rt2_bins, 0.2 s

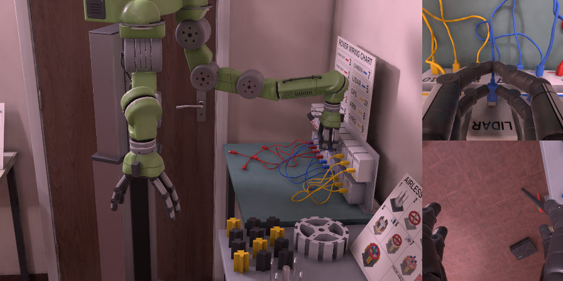R 297 -618 297, 0 0 -100, 100 7 0, 126, tips 18 -74 147, 18 74 147, -18 74 147, -18 -74 147. L 591 278 159, -4 0 -100, -43 90 2, 0, tips 19 6 145, 18 -5 145, -18 -11 146, -18 11 146. Base. Camera 847 -1629 918, -33 87 -37, 93 36 1

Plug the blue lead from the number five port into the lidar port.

0 128 128 128 128 128 128 0 128 128 128 128 128 128 128 128 128 128 128 128 130 128 128 128 128 128 255 128 123 123 128 135 120 128 135 120 128 120 120 128 128 128
